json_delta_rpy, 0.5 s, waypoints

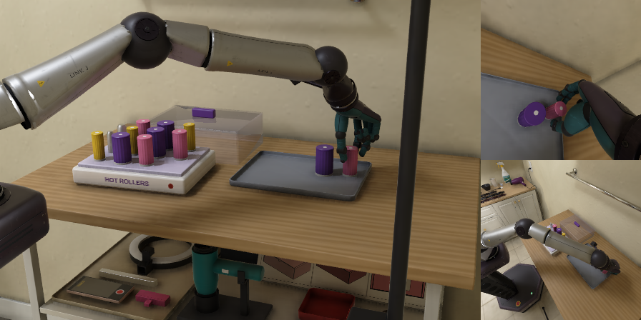R 598 -546 56, 0 0 -100, 89 -47 0, 41, tips 15 19 125, 24 75 126, 6 75 125, -10 40 66, -21 39 60. Base. Camera -653 -699 488, 90 29 -34, 30 -95 -2

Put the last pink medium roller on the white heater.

{"arm": {"position": {"x": 0.0, "y": -0.2, "z": 0.0}, "grip": 0.23, "thumb": {"thumb_x": 0.1, "thumb_y": 9.9, "thumb_z": 0.0}, "index": {"index_x": 0.0, "index_y": -11.0, "index_z": 0.1}, "middle": {"middle_x": 0.0, "middle_y": -9.3, "middle_z": 0.0}, "ring": {"ring_x": -0.1, "ring_y": -0.3, "ring_z": -0.4}, "little": {"little_x": -0.2, "little_y": 0.6, "little_z": -0.7}}, "base": {"forward": -0.1, "left": 0.1, "turn_left": 0.0}}
